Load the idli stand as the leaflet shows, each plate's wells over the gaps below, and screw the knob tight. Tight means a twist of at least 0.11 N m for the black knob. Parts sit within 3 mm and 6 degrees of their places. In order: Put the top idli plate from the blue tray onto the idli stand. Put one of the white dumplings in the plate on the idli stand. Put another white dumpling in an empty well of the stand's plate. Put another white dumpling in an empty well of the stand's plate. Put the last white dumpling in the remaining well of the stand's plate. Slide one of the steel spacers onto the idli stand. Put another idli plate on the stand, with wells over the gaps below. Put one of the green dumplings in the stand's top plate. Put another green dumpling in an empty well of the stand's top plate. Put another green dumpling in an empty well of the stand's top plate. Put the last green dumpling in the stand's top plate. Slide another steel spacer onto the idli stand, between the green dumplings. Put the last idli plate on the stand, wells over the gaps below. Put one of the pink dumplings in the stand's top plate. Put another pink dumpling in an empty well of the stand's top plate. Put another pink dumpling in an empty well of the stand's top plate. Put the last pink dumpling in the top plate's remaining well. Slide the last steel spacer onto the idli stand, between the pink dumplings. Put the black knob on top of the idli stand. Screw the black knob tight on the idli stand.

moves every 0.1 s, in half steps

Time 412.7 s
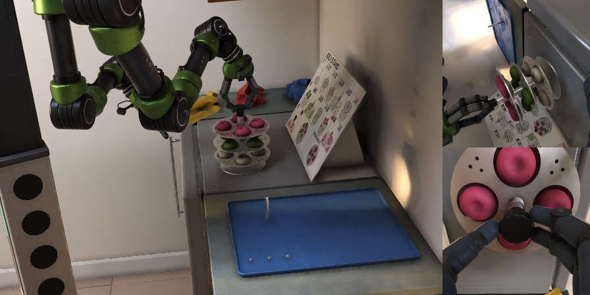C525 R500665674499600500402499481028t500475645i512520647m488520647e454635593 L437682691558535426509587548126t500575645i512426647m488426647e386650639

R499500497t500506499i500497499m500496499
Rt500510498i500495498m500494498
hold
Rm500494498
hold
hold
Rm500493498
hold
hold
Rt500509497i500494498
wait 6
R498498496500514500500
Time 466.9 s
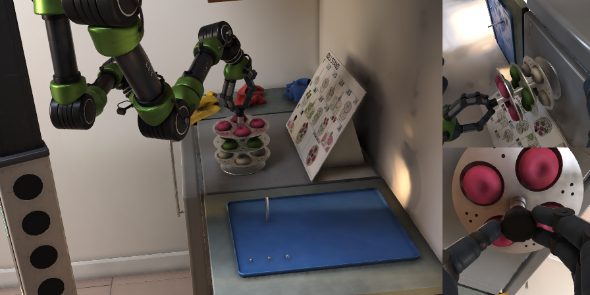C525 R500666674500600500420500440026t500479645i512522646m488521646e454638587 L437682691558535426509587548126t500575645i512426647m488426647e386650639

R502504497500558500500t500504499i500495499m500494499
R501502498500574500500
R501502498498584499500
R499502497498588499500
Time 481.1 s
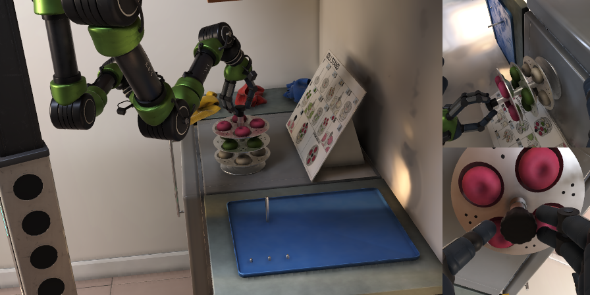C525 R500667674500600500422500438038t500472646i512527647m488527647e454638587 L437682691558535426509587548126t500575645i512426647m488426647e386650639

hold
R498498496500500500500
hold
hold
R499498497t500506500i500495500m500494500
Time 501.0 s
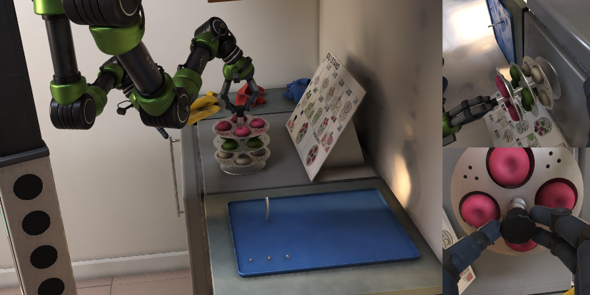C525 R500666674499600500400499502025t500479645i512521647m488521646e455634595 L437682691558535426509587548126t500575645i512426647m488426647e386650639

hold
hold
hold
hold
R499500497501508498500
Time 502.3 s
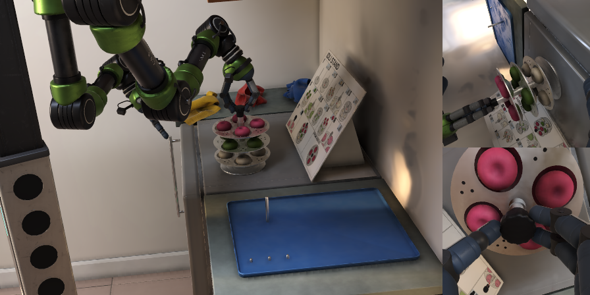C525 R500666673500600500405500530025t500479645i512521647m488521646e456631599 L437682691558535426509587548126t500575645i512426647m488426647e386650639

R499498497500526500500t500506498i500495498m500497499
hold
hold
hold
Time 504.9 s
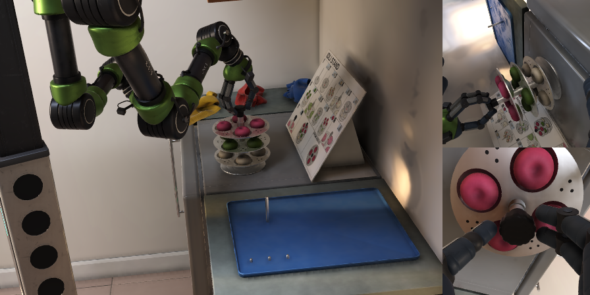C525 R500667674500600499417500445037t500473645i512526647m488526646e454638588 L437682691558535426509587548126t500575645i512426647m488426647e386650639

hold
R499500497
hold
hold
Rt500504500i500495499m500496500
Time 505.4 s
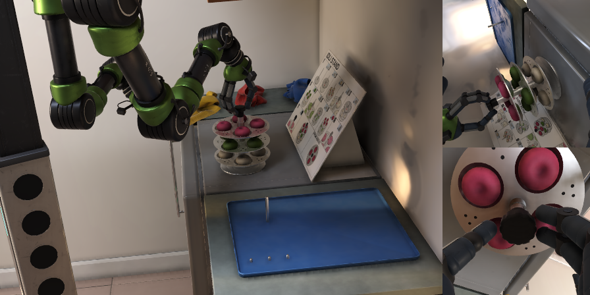C525 R500667674500600500421500439037t500473645i512526647m488526646e454638587 L437682691558535426509587548126t500575645i512426647m488426647e386650639

Rt500505500i500494499m500495500
Ri500494500
R499498497t500505500i500495500m500495500
Rt500500501i500501500m500495500
Rt500502499i500498499m500499499
Rt500506498i500496499m500497499
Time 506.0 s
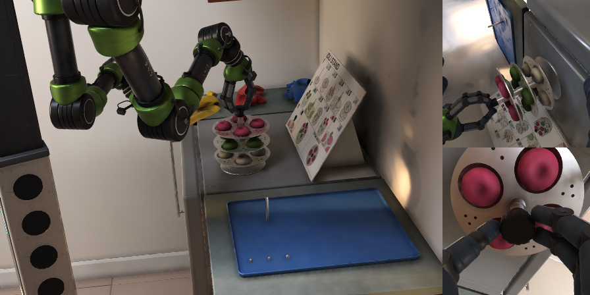C525 R500667674500600500420500439027t500478645i512522647m488522646e454638587 L437682691558535426509587548126t500575645i512426647m488426647e386650639

Ri500495498
R499498497500502500500i500495499m500496499
R499498497500508500500m500495499
R499498497500516500500i500495499
R499498497500522500500
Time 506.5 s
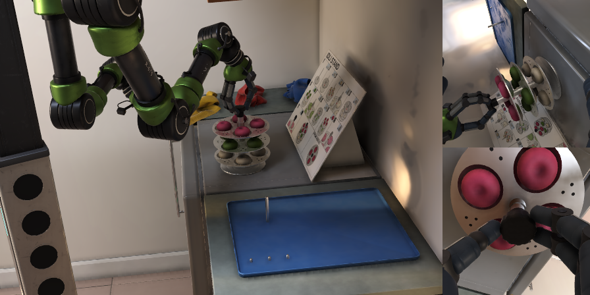C525 R500667674500600500418500443027t500478645i512521647m488522647e454638587 L437682691558535426509587548126t500575645i512426647m488426647e386650639

R499498497500524500500
R499498497500524500500t500506498i500494498
R499498497501526498500
R498498496501526498500m500494498
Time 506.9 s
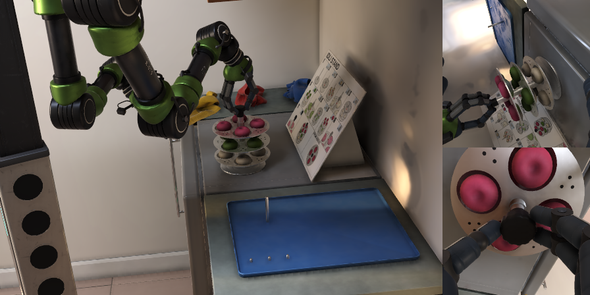C525 R500667674500600500411500455026t500478645i512521646m488522647e454637589 L437682691558535426509587548126t500575645i512426647m488426647e386650639

R498498496501526498500t500506498
R499498497500526500500
R499498497500524500500t500507498
R499498497500518500500
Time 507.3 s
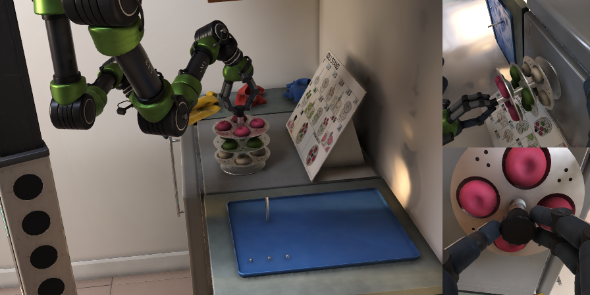C525 R500667674500600500405500467026t500478645i512521646m488521646e454637590 L437682691558535426509587548126t500575645i512426647m488426647e386650639

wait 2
Rt500508498
Ri500494499
hold
R499498497500502500500m500494498
R499498497500508500500
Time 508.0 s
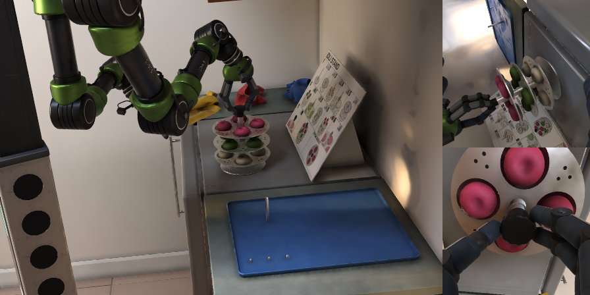C525 R500667674500600500405500470026t500478645i512521647m488521646e454636591 L437682691558535426509587548126t500575645i512426647m488426647e386650639

R499498497500516500500
R499498497500522500500
R499498497500526500500
R498498499500528500500
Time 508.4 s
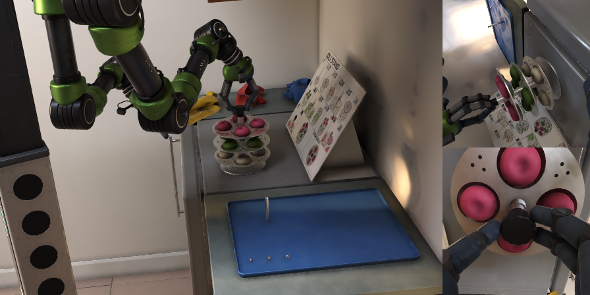C525 R500667674500600500402500480026t500478645i512521647m488521646e454636592 L437682691558535426509587548126t500575645i512426647m488426647e386650639

R498498499500528500500
R498498499500528500500
R498498496500526500500
R499498497500526500500
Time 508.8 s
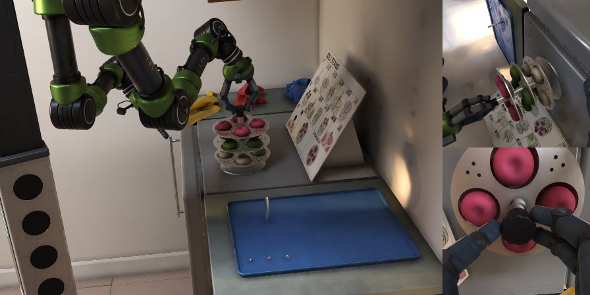C525 R500667674500600500400500494026t500478645i512521647m488521646e454634594 L437682691558535426509587548126t500575645i512426647m488426647e386650639

R499498497500526500500
R499498497500520500500
hold
hold
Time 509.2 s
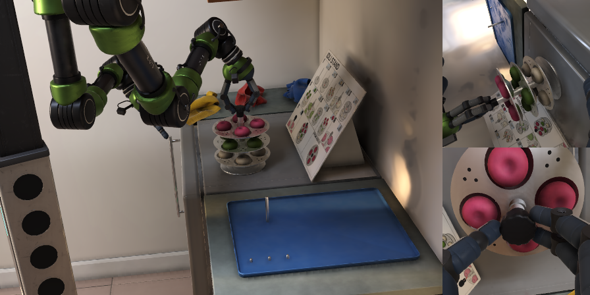C525 R500667673500600499400500506026t500478645i512521647m488521646e455633596 L437682691558535426509587548126t500575645i512426647m488426647e386650639

hold
hold
R499498497501508498500
R499498497501516498500
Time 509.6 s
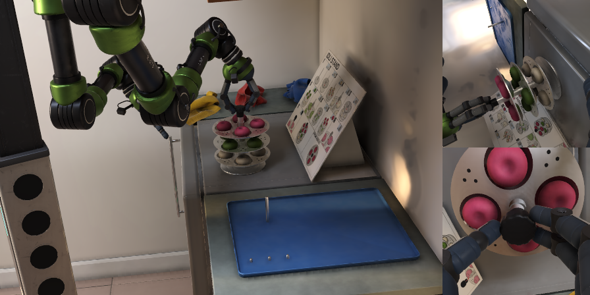C525 R500667673500600500400500508026t500478645i512521647m488521646e455633596 L437682691558535426509587548126t500575645i512426647m488426647e386650639

R499498497500524500500
R499498497500526500500
R499498497500528500500
R499498497500528500500
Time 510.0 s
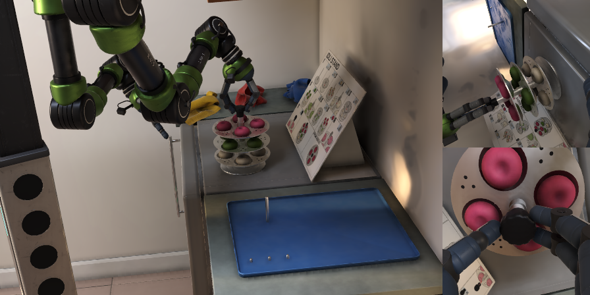C525 R500667673500600499402500522026t500478645i512521647m488521646e455632598 L437682691558535426509587548126t500575645i512426647m488426647e386650639

R499498497500528500500
R498498496500526500500
R497498498500526500500
R497498498500526500500
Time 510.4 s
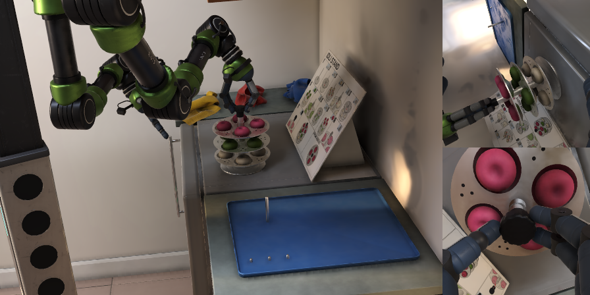C525 R500667673500600499406500535026t500478645i512521647m488521646e456630600 L437682691558535426509587548126t500575645i512426647m488426647e386650639

R498498499500520500500
hold
hold
hold
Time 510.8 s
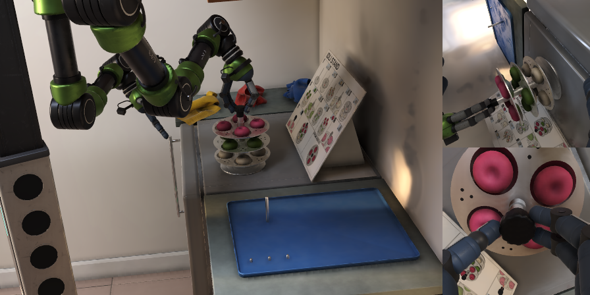C525 R500667673500600499409500542026t500478645i512521647m488521646e456629601 L437682691558535426509587548126t500575645i512426647m488426647e386650639

hold
Rt500504499i500497499m500497500
Rt500499500i500499500m500500501
Rt500498500i500502500m500502500
Rt500497500i500503500m500503500
Rt500497500i500505500m500504499
Rm500503500
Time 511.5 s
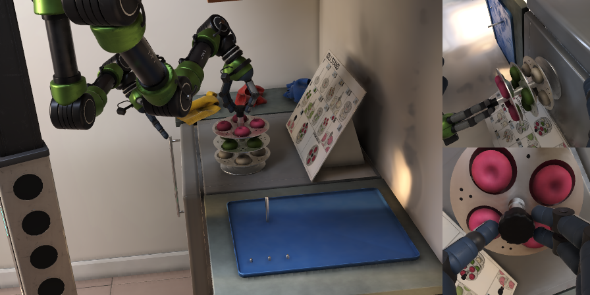C525 R500667674500600499409500542032t500475646i512523647m488524646e456629601 L437682691558535426509587548126t500575645i512426647m488426647e386650639

Rt500498500i500503500
Ri500502500
R500498496500492500500m500501500
R500498496501478498500
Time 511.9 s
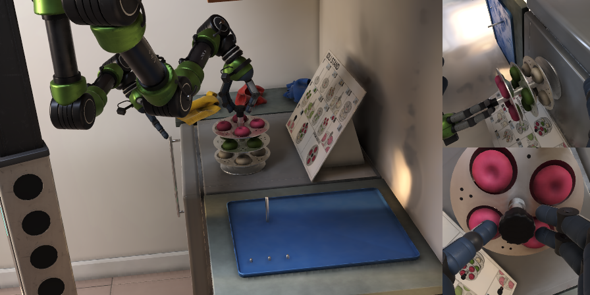C525 R500667674500600499408500540036t500473646i512526647m488526646e456629601 L437682691558535426509587548126t500575645i512426647m488426647e386650639

R500498496502452501500
R500498496502418501500
R500498496502390501500
R500498496501372498500
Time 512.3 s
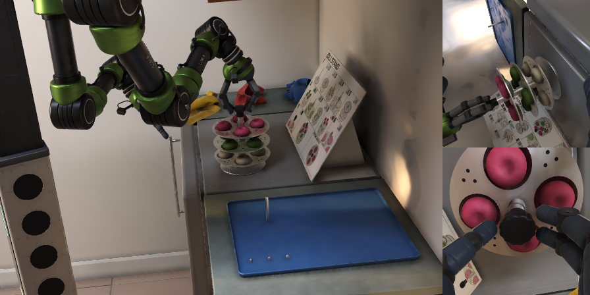C525 R500667673499600499400499498037t500473646i512527647m488526646e455633596 L437682691558535426509587548126t500575645i512426647m488426647e386650639

R501498498502374497500
R500498500502390497500
R500498500504418498500
R501498498503450499500
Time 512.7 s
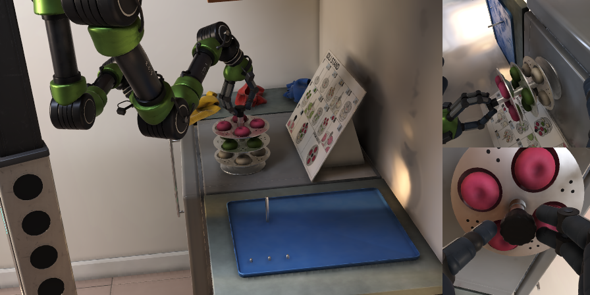C525 R500667674500600500417500445037t500473646i512527647m488526646e454638588 L437682691558535426509587548126t500575645i512426647m488426647e386650639

hold
hold
hold
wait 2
Rt500505500i500495500m500496500
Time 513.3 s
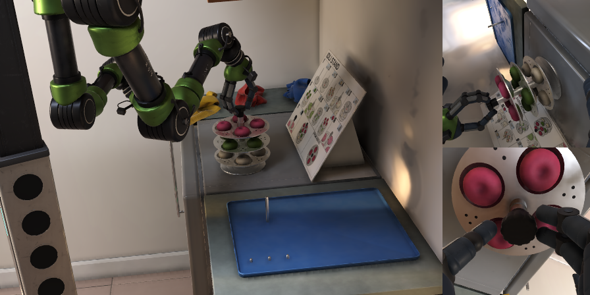C525 R500667674500600500421500439037t500473646i512527647m488526646e454638587 L437682691558535426509587548126t500575645i512426647m488426647e386650639

hold
Rt500505500i500495500m500496500
Rt500505500i500494500m500496500
Rt500505500i500499500m500501500
Rt500503499i500497499m500498500
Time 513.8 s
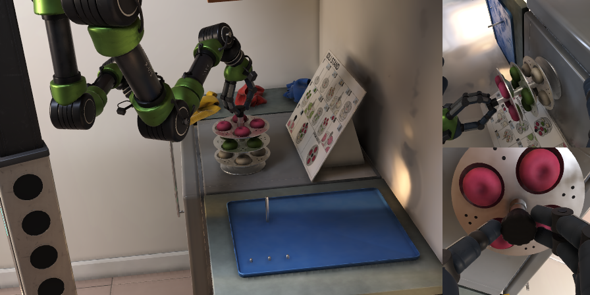C525 R500667674500600500421500439028t500478646i512522647m488524647e454638587 L437682691558535426509587548126t500575645i512426647m488426647e386650639

Rt500506498i500495498m500495499
Rt500509496i500491497m500491498
R498498496500504500500
R498498496500512500500t500510497i500491498m500491498
R498498496500520500500
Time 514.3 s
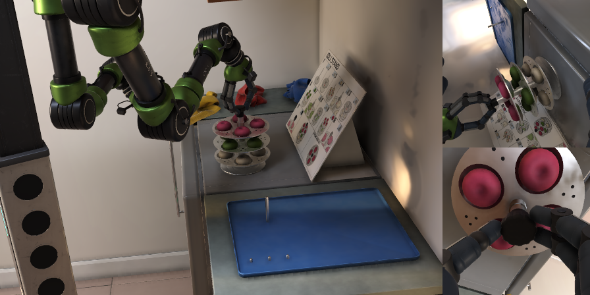C525 R500667674500600500419500442025t500479645i512521647m488522647e454638587 L437682691558535426509587548126t500575645i512426647m488426647e386650639

R498498499500524500500m500492498
R498496499500526500500
R498496499500526500500
R498496499501526498500
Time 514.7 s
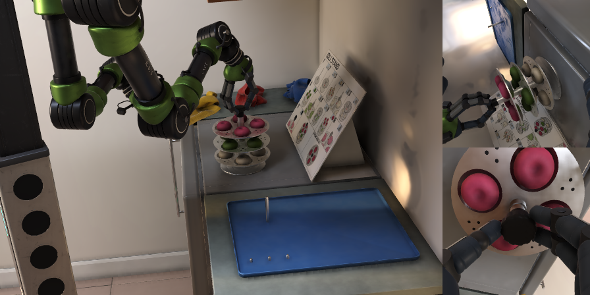C525 R500667674500600500412500453025t500479645i512521647m488522647e454638588 L437682691558535426509587548126t500575645i512426647m488426647e386650639

R498496499501526498500
R498498499501522498500
R499498497500518500500
R499498497500514500500
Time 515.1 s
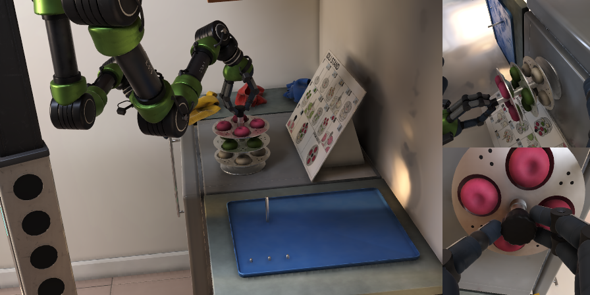C525 R500667674500600500407500464025t500479645i512521647m488522647e454637590 L437682691558535426509587548126t500575645i512426647m488426647e386650639

R499498497500512500500
R499498497500510500500
R499498497500510500500
hold
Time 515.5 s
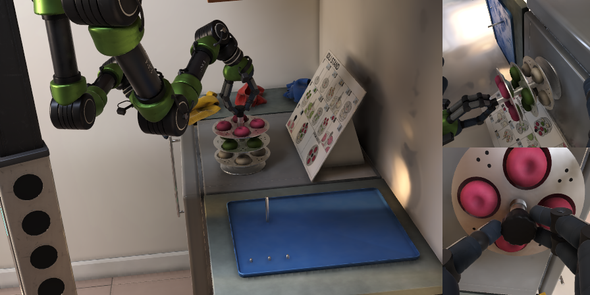C525 R500667674500600500405500469025t500479645i512521647m488522647e454636590 L437682691558535426509587548126t500575645i512426647m488426647e386650639

hold
hold
hold
R499498497500510500500
R499498497500518500500
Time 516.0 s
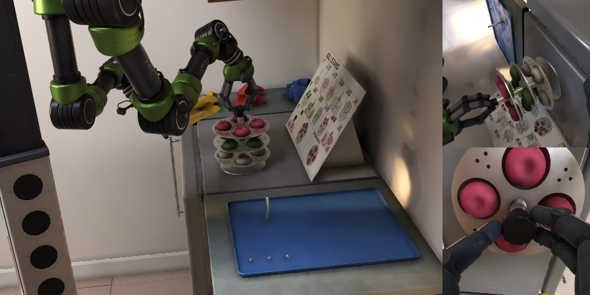C525 R500667673500600500404500471025t500479645i512521647m488522647e454636591 L437682691558535426509587548126t500575645i512426647m488426647e386650639

R498498499500524500500
R498498499500526500500
R498498499501528498500
R497498498501528498500
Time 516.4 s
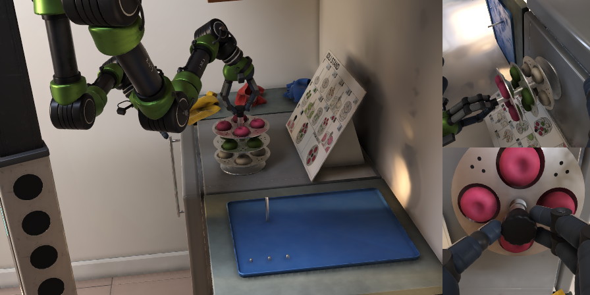C525 R500667673500600500401500485025t500479645i512521647m488522647e454635593 L437682691558535426509587548126t500575645i512426647m488426647e386650639

R497498498501528498500
R497498498500528500500
R498498499500528500500
R498498499500526500500
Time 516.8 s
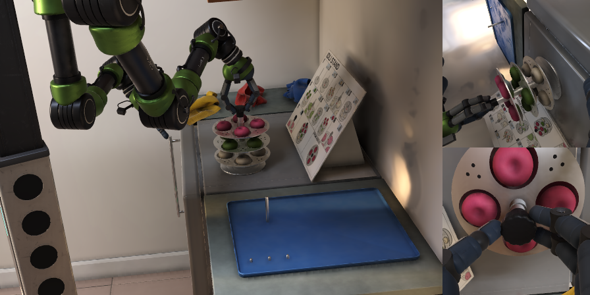C525 R500667673500600500400500499025t500479645i512521647m488522647e454634594 L437682691558535426509587548126t500575645i512426647m488426647e386650639

R498498499500520500500
hold
R499498497500498500500
hold
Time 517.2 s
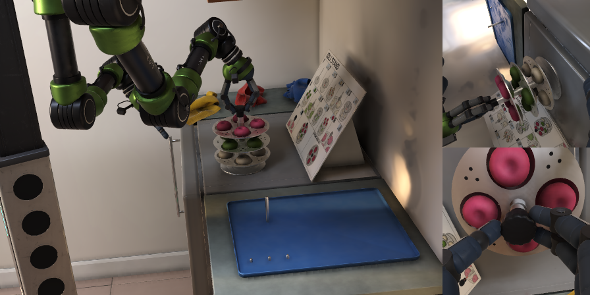C525 R500667673500600500400500504025t500479645i512521647m488522647e455633596 L437682691558535426509587548126t500575645i512426647m488426647e386650639

hold
hold
hold
R499498497500506500500
R499500497500510500500
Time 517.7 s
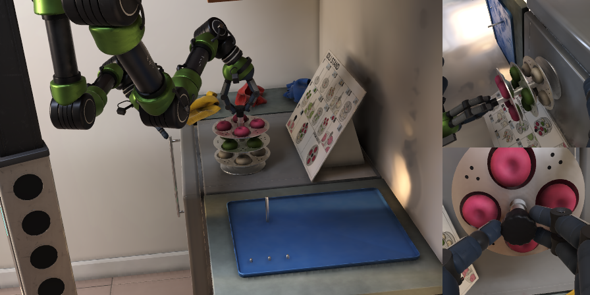C525 R500667673500600500400500503025t500479645i512521647m488522647e454634595 L437682691558535426509587548126t500575645i512426647m488426647e386650639

R499500497500514500500
R499498497501516498500
R498498499501518498500
R498498499500518500500
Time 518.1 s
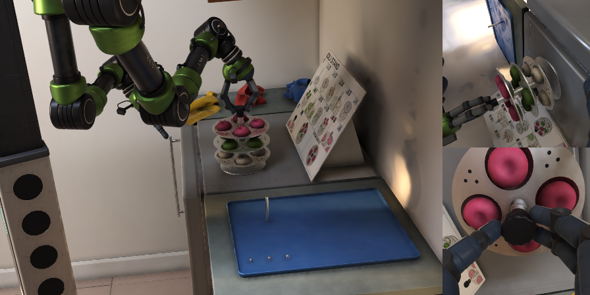C525 R500667673501600500401501510025t500479645i512520647m488522647e455633596 L437682691558535426509587548126t500575645i512426647m488426647e386650639

R498498499500514500500
R498498499500510500500
R498498499500508500500
R498498499500508500500
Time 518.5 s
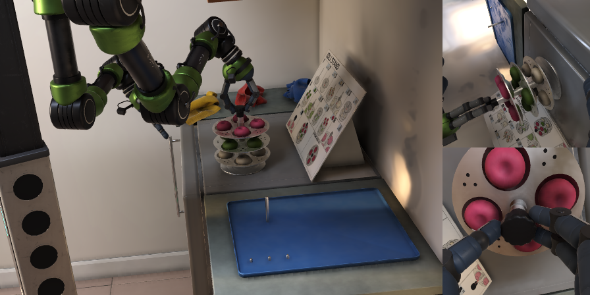C525 R500667673501600499401501516025t500479645i512520647m488522647e455632597 L437682691558535426509587548126t500575645i512426647m488426647e386650639

R499498497500500500500
hold
hold
hold
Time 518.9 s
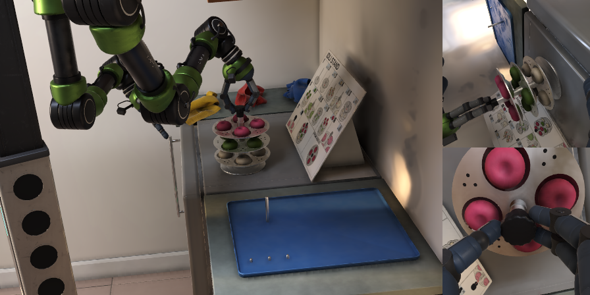C525 R500667673500600499401501516025t500479645i512520647m488522647e455632597 L437682691558535426509587548126t500575645i512426647m488426647e386650639

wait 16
Rt500509497i500493498m500491497
hold
hold
hold
hold
hold
R498498499500506500500
R498498499500512500500
R498498499500516500500t500510497
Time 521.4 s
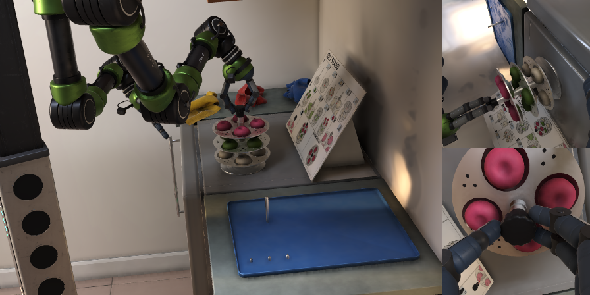C525 R500667673500600499402501519025t500479645i512520647m488522647e455632597 L437682691558535426509587548126t500575645i512426647m488426647e386650639

R499498497500518500500
R499498497500518500500
R499498497501518498500m500490497
R499498497501516498500
